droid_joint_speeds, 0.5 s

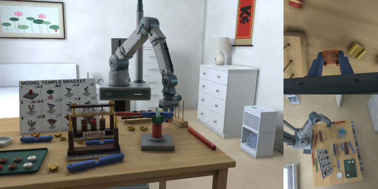R joints -39 48 0 109 0 24 5, 438 298 810, 0 0 -100, 54 -84 0, 31. Torso joints 560. Base. Camera 1716 80 1217, -98 5 -20, 5 100 1

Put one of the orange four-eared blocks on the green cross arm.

[-0.05, -0.39, -0.11, 0.03, 0.10, 0.36, 0.09, 0.77, 0.000, 0.000, 0.000, 0.000]
